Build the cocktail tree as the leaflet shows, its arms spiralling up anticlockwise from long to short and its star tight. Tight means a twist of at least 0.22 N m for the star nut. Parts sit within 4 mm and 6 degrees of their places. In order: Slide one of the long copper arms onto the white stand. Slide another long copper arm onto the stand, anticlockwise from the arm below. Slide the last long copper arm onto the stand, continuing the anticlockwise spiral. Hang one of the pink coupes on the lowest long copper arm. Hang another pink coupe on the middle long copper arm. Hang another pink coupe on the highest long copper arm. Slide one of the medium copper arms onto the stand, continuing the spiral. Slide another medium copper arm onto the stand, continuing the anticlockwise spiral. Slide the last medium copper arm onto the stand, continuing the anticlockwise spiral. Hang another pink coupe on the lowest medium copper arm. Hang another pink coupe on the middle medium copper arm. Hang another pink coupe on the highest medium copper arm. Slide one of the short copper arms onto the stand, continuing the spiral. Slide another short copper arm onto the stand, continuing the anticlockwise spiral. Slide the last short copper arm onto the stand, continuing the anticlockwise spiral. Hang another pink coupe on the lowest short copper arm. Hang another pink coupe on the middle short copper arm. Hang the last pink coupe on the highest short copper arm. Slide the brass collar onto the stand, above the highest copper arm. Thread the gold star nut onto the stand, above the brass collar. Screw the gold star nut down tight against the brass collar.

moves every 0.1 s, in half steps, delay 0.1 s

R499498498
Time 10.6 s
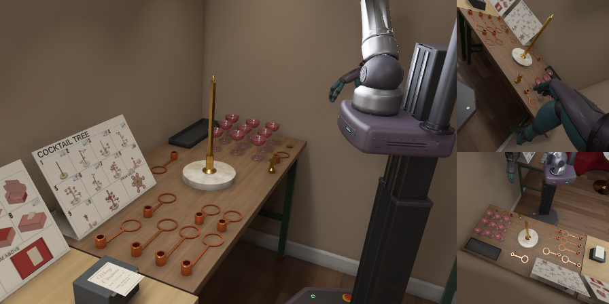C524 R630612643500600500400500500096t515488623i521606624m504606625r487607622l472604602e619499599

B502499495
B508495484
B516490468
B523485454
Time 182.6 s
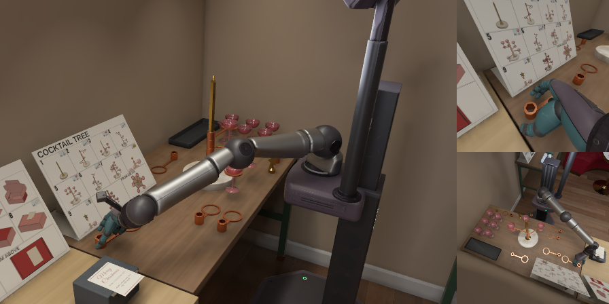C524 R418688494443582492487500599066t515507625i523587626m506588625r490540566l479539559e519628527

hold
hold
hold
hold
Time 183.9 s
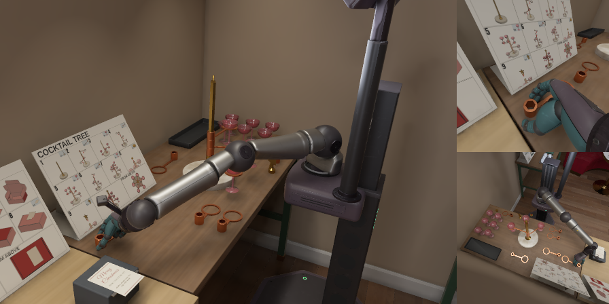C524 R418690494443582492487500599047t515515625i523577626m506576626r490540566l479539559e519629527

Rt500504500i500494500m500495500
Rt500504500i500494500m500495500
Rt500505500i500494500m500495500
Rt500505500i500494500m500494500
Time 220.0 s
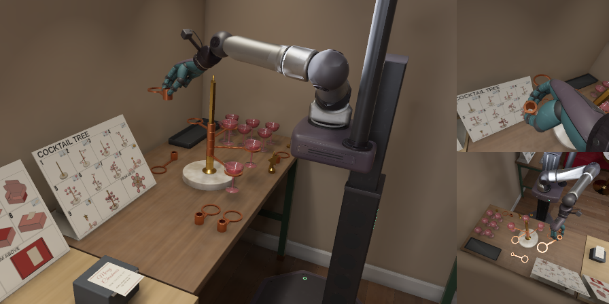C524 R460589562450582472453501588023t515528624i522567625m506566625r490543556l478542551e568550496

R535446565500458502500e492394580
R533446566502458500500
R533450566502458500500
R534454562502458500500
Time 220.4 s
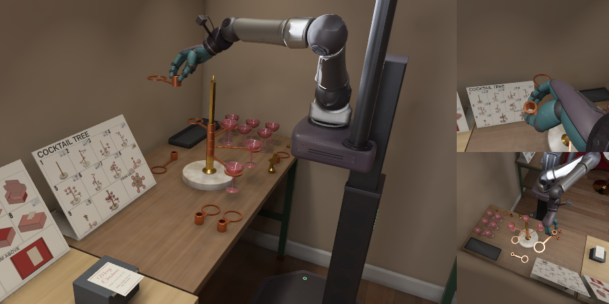C524 R466580572458582461433501574023t515528624i522567625m506566625r490543556l478542551e567531509

R536460561500458502500
R536466561500456502500e482436601
R534470562500456502500
R534474562500458500500
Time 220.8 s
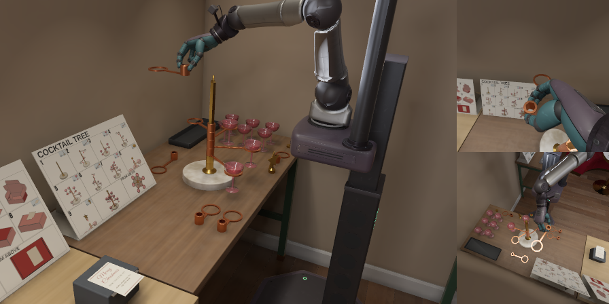C524 R472573582469582452417500555023t515528624i522566625m506566625r490543556l478542551e565518526

R534480560500458500500
R536486559500458502500
R536494559501458502500e464488586
R536502559501458502500e452500581
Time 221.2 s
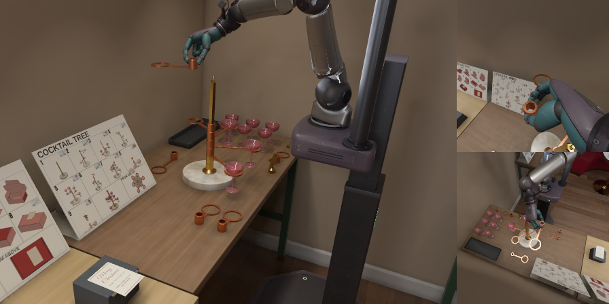C524 R477570592482582445405501532023t515528624i522566625m506566625r490543556l478542551e561511542

R535510558501460502500e443510576
R533514558500460502500
R533516556500462502500
R533518556500468502500
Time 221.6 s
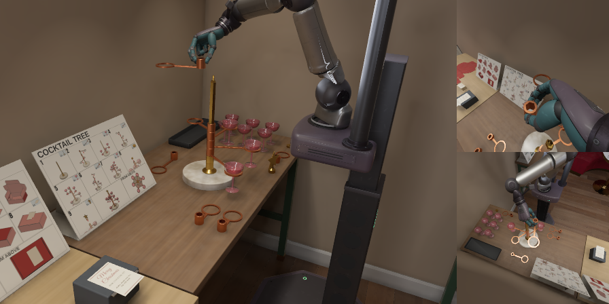C524 R483572602495582443400500509023t515528624i522566625m506566625r490543556l478542551e552512555

R535522557500476502500
R532522552500484502500e462522550
R530520543e470520538
R523514531t501530488
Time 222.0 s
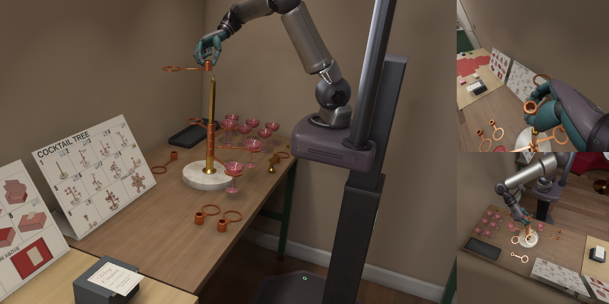C524 R489575611503582443400499492023t515528624i522566625m506566625r490543556l478542551e545515566

R517510521
hold
hold
hold
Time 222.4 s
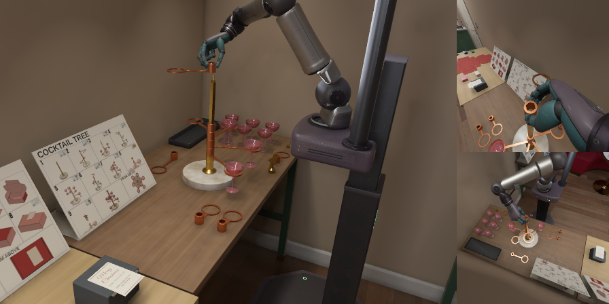C524 R492578615504582443400499491023t514528624i522566625m506566625r490543556l478542551e543516569

hold
R504500501
R506504501
R508510502
R508516502
R508520502
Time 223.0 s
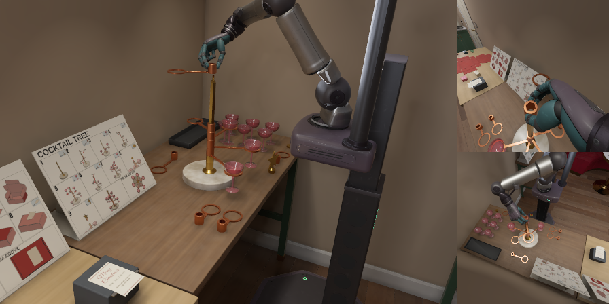C524 R492579616504582443400499491023t514528624i522566625m506566625r490543556l478542551e542517570

R506522501
R504522501t504530489i499483495
R504522501500502500500
R502516500
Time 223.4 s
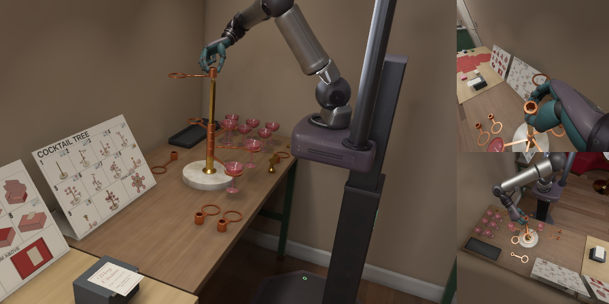C524 R493583616504582443400499491023t514528624i523566625m506566625r490543556l478542551e541518570

R502510500
hold
R504500499
hold
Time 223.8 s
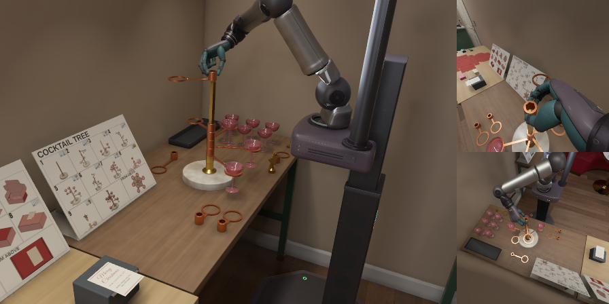C524 R492585616504582443400499492023t514528624i523566625m506566625r490543556l478542551e540518570

hold
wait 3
R504498499
R504502499
R504504499
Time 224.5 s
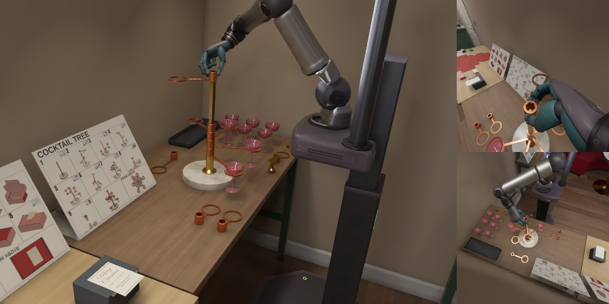C524 R493585616504582443400499492023t514528624i523566625m506566625r490543556l478542551e541518570

R504508499
R504510499
R504514501e488508499
R502516500
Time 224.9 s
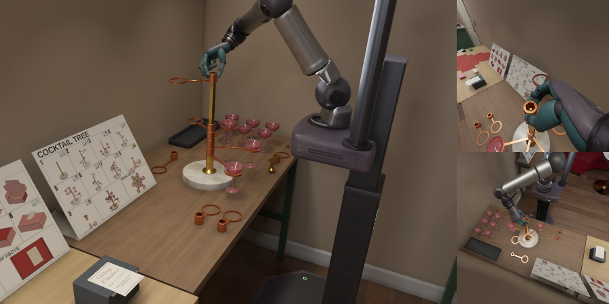C524 R493587615504582443400499492023t514528624i523566626m506566625r490543556l478542551e540518570

R502518500
R502518499
R502518499
R502520499
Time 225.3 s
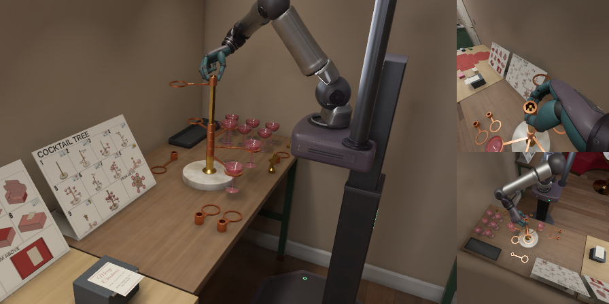C524 R493590616504582443400499492023t514527624i523566626m506566625r490543556l478542551e538519571

R502522499
R504524499
R504522499
R502518499
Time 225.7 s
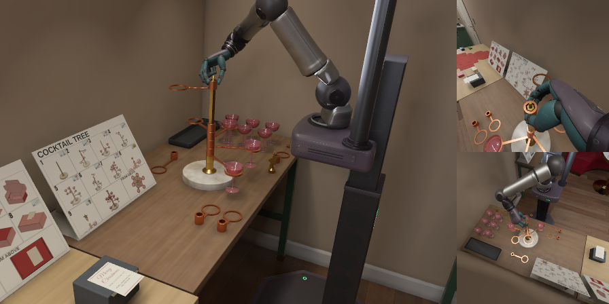C524 R493594616504582443400499492023t514527624i523566626m506566625r490543556l478542551e537521571

R502512499
hold
hold
hold
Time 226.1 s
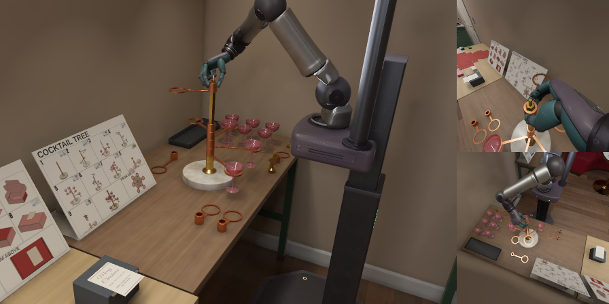C524 R493596616504582443400499492023t514527624i523566625m506566625r490543556l478542551e536521572

hold
hold
hold
hold
Rt505530489i498483494
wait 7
R502504499
R502512499
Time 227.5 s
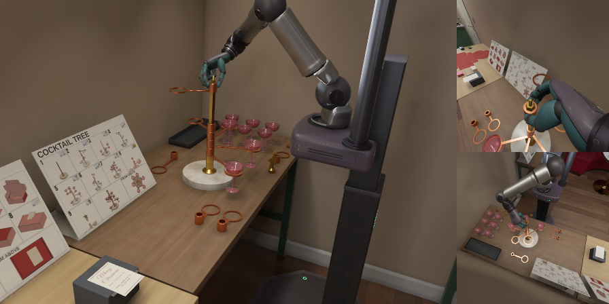C524 R493596616504582443400499492023t515527624i523566625m506566625r490543556l478542551e536521572

R502526499e483516502
R502538499
R500552498
R500562498
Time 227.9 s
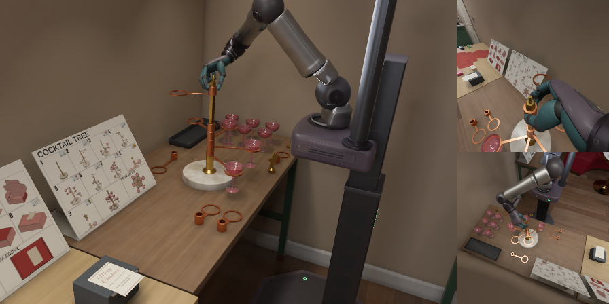C524 R493601616504582443400499492023t515527624i523566625m506566625r490543556l478542551e533524573

R501574496e467536514
R501580496e463542515
R501580496e465544516
R501576496e469540517
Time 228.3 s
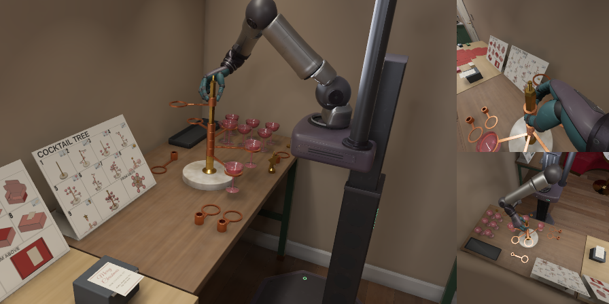C524 R493612616504582443400499492023t515527624i523565625m506565625r490543556l478542551e529529575

R501564496e474534514
R499552496
R501536496
R501526496
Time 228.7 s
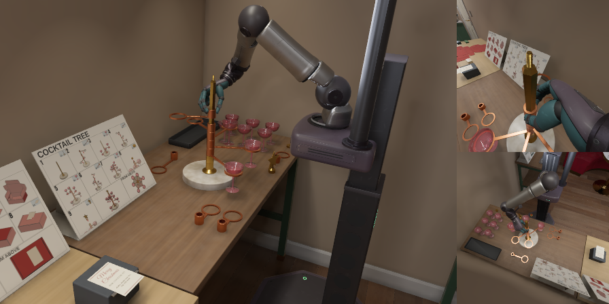C524 R493623616504582443400499492023t515527624i523565625m506565625r490543556l478542551e525535578

R501518496
R501516496
R501514496
R501510494
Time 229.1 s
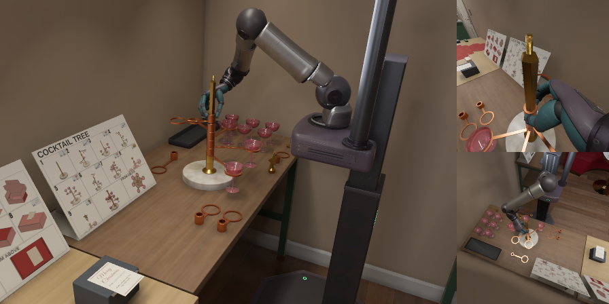C524 R493627616504582443400499492023t515527624i523565625m506565625r490543556l478542551e523537579

R501506494
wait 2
R501504494t502516496i499492498m500493498
Rt499500500i500499500m500499500
Rt500498500i500502500m500502500
Rt500496500i500504500m500504500
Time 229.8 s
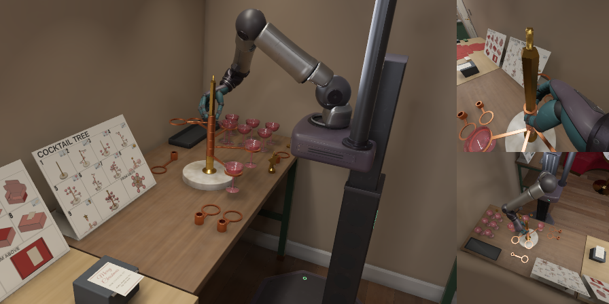C524 R493628616504582443400499492026t514525625i523566625m507566625r490543556l478542551e523537579

Rt501491500i500511500m500511500r500499502l500499501
R502500500t501478499i500521500m500522500r500497503l500499503
Rt500483499i500517500m500518500r500499505l500499503
Rt500490500r500499503l501498505
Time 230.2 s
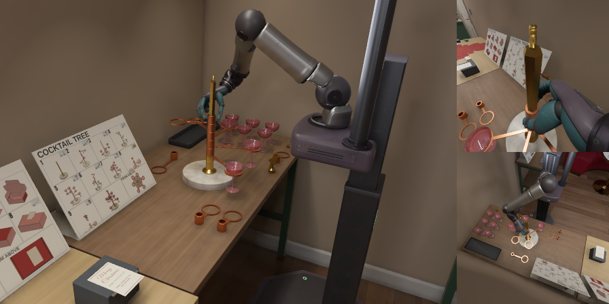C524 R493629615504582443400499492057t515510625i523582626m507582625r490541558l478541553e523537579

Rt500499500r500501505l500500503
Rr500499505l500500503
Rr500499505l500500502
hold
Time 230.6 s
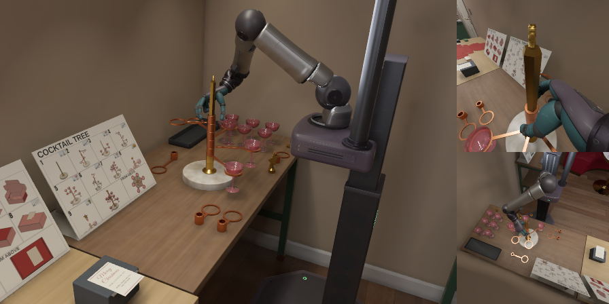C524 R493629615504582443400499492067t515506624i523587625m507588625r490541563l478540557e523537579

Rl501500501
Rl501500501
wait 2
R502496509l500499501
R501496519
R501492537
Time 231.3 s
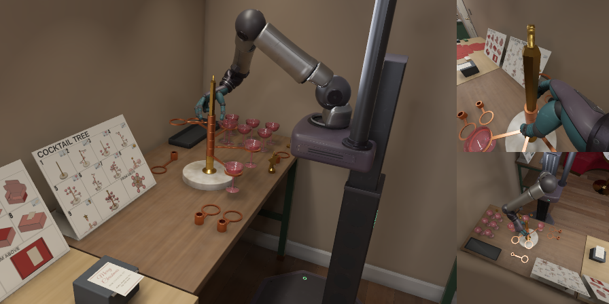C524 R493629616504582443400499492067t515506624i523587625m507588625r490540566l479539559e523537579

R497490553500498498500e493520533
R489488567e492526546
R476486578499500498500e493532552
R453486585498504500500e493536560
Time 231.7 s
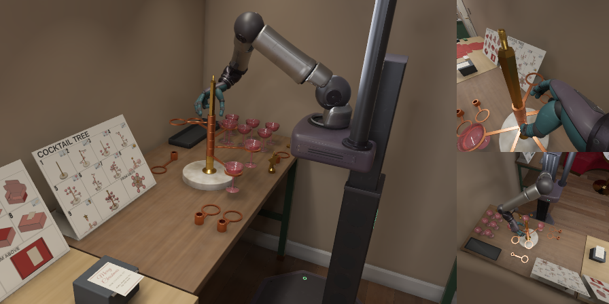C524 R491627625505582443400500491067t515506624i523587625m507588625r490540566l479539560e522540584

R434488588498508500500e493542560
R416492584500510500500e491546558
R410498578500512500500e492548556
R407498573501512502500e496550557
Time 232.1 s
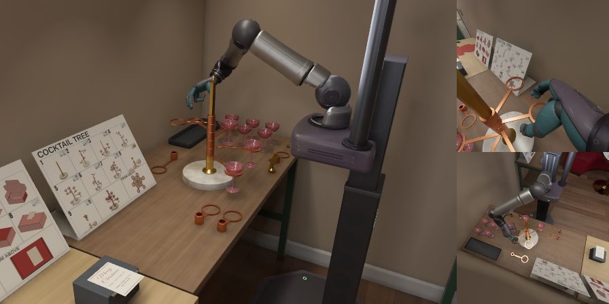C524 R480625639504581442400501495067t515506624i523587625m507588625r490540566l479539560e521547595

R407498571501512502500e499554560
R405504573501512502500e502564565
R407514571500514500500e505574569
R413536564500514500500e508586572
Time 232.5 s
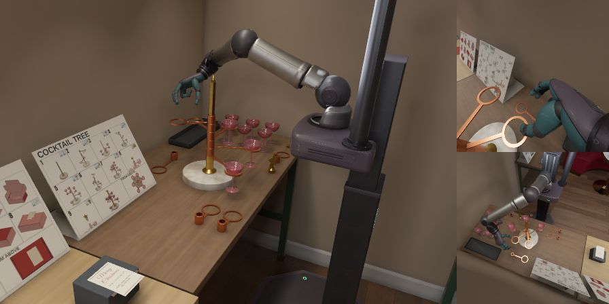C524 R463626652500582442400501501067t515506624i523587625m507588625r490540566l479539560e520556605

R424558555500514502500e512594567
R443584535501512502500e506590549
R465602516e502582532
R484616498501506502500e497574514
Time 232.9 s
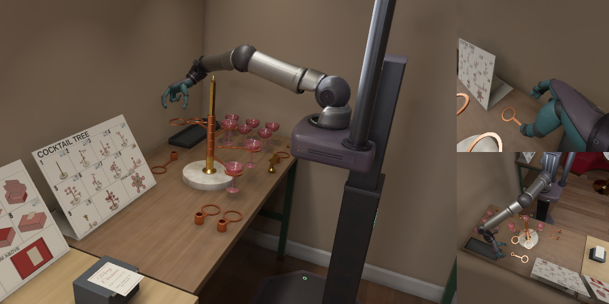C524 R451636661496582442400501508067t515506624i523587625m507588625r490540566l479539560e522571616

R496620491500506502500
R503622488
R507620487
R508614486502502500500
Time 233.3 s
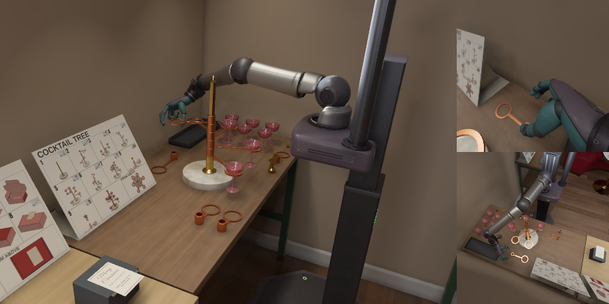C524 R449657659494581442401500510067t515506624i523587625m507588625r490540566l479539560e522583618

R508602484
R508584486
R509568488e506550501
R508548492
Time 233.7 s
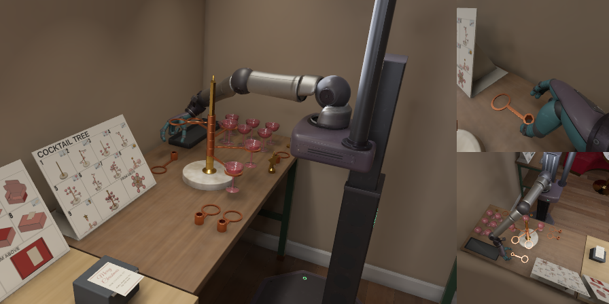C524 R450674657494582443401500511067t515506624i523587625m507588625r490540566l479539560e523593620

R508532494
R505516495
hold
hold
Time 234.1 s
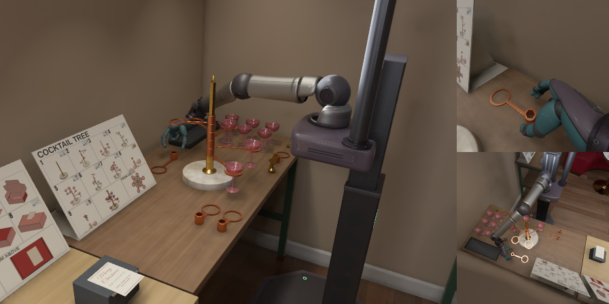C524 R451679656494582443401500511067t515506624i523587625m507588625r490540566l479539560e523598620

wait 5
R501498496
hold
hold
hold
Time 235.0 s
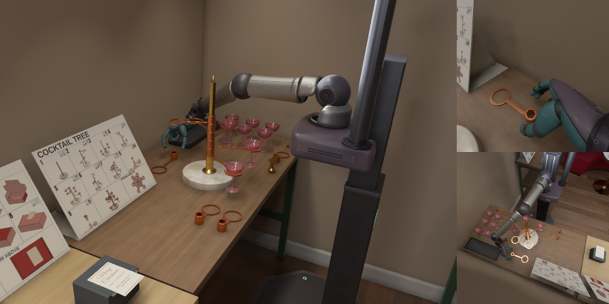C524 R451680656494582443401500511067t515506624i523587625m507588625r490540566l479539560e523597619

R502500499
R504506499
R505514497
R505522497
R505528497
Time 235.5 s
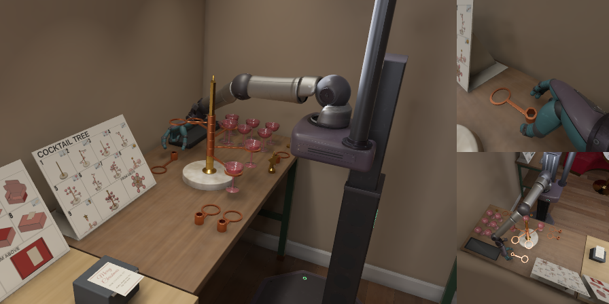C524 R452682656494582443401500511067t515506624i523587625m507588625r490540566l479539560e524599620

R507530498
R506528500
R506526500
R502520499
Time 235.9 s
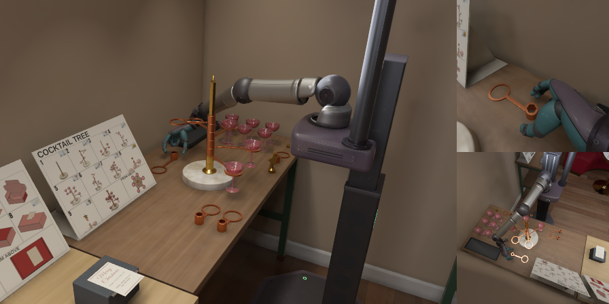C524 R452686656494582443401500511067t515506624i523587625m507588625r490540566l479539560e525602621

R500512500
hold
R502502500
hold
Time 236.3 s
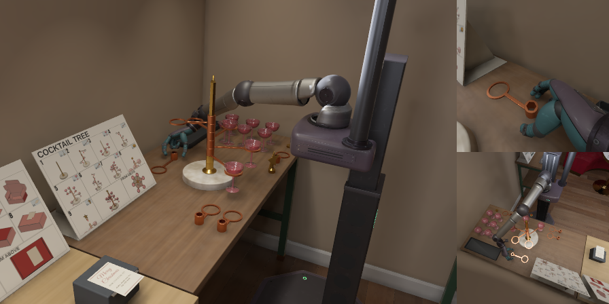C524 R452689656494582443401500511067t515506624i523587625m507588625r490540566l479539560e527605622

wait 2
Rt500506500i501495500m500495500
hold
Ri500495500m500495500
Rt500504500i500495500m500495500
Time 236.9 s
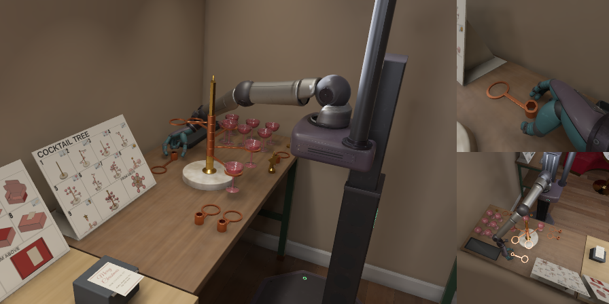C524 R452689656494582443401500511058t515511624i524583625m507584625r490540566l479539560e527605622

Rt500504500i500495500m500495500
Rt500504500i500495500m500495500
Rt500504500i500495500m500495500
Rt500504500i500495500m500495500
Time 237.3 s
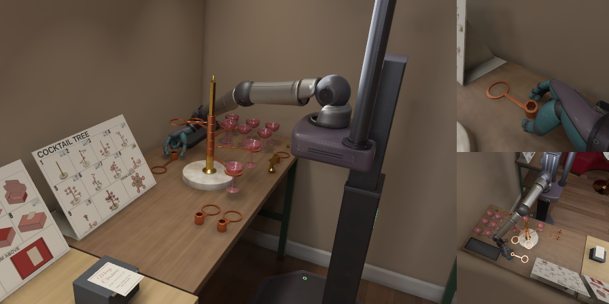C524 R452689656494582443401500511046t515515624i524576625m507577625r490540566l479539560e527605622

Rt500504500i500495500m500495500
Rt500504500i500495500m500495500
Rt500504500i500495500m500495500
Rt500504500i500495500m500495500
